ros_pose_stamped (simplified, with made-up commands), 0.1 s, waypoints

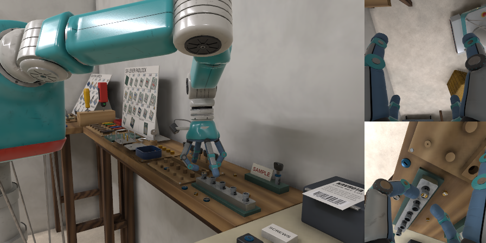R 351 -435 39, -9 -12 -99, 80 -60 0, 26, tips 0 -20 111, 95 0 110, 0 20 111, -92 0 112. L 269 502 236, 0 0 -100, 42 -91 0, 126, tips 0 73 123, 73 0 123, 0 -73 123, -73 0 123. Base. Camera -240 -864 294, 75 64 -18, 65 -76 0
right_pose: {position: {x: 0.3505, y: -0.4351, z: 0.0392}, orientation: {x: 0.891, y: 0.449, z: -0.065, w: 0.033}}
right_gripper: {position: 0.0261}
right_thumb: {thumb_x: 0.0000, thumb_y: -0.0199, thumb_z: 0.1111}
right_index: {index_x: 0.0945, index_y: 0.0000, index_z: 0.1101}
right_middle: {middle_x: 0.0000, middle_y: 0.0196, middle_z: 0.1112}
right_ring: {ring_x: -0.0923, ring_y: 0.0000, ring_z: 0.1120}
left_pose: {position: {x: 0.2692, y: 0.5023, z: 0.2364}, orientation: {x: -0.976, y: -0.217, z: 0.000, w: 0.002}}
left_gripper: {position: 0.1261}
left_thumb: {thumb_x: 0.0000, thumb_y: 0.0726, thumb_z: 0.1232}
left_index: {index_x: 0.0727, index_y: 0.0000, index_z: 0.1233}
left_middle: {middle_x: 0.0000, middle_y: -0.0728, middle_z: 0.1231}
left_ring: {ring_x: -0.0728, ring_y: 0.0000, ring_z: 0.1231}
base: {forward: 0.0000, left: 0.0000, turn_left: 0.000}

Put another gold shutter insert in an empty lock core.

right_pose: {position: {x: 0.3525, y: -0.4350, z: 0.0445}, orientation: {x: 0.812, y: 0.581, z: -0.055, w: 0.014}}
right_gripper: {position: 0.0172}
right_thumb: {thumb_x: 0.0000, thumb_y: -0.0149, thumb_z: 0.1111}
right_index: {index_x: 0.0958, index_y: 0.0000, index_z: 0.1089}
right_middle: {middle_x: 0.0000, middle_y: 0.0146, middle_z: 0.1112}
right_ring: {ring_x: -0.0956, ring_y: 0.0000, ring_z: 0.1089}
left_pose: {position: {x: 0.2690, y: 0.5023, z: 0.2364}, orientation: {x: -0.977, y: -0.213, z: -0.001, w: 0.001}}
left_thumb: {thumb_x: 0.0000, thumb_y: 0.0727, thumb_z: 0.1231}
left_index: {index_x: 0.0724, index_y: 0.0000, index_z: 0.1227}
base: {forward: 0.0000, left: -0.0001, turn_left: 0.001}
